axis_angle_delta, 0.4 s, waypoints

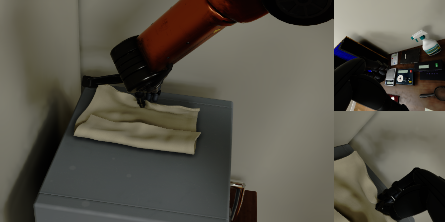R 228 -701 346, -15 -13 -98, -70 -69 20, 1, tips 12 25 104, 17 38 104, 3 39 105, -10 38 102. L 497 -14 496, 0 0 -100, -100 0 0, 81, tips 13 10 103, 18 -89 104, 3 -89 105, -11 -90 102. Camera 723 -61 935, -52 -60 -61, -79 61 7

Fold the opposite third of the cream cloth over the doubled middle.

right position: 3.6 3.6 0.3; rotation: 0.76 -0.65 0.01 3.1; gripper: 0.0; thumb: 0.1 1.1 -0.3; index: 0.0 -0.5 -0.2; middle: 0.1 -0.4 -0.2; ring: 0.0 0.0 0.0
left position: 0.0 0.0 0.0
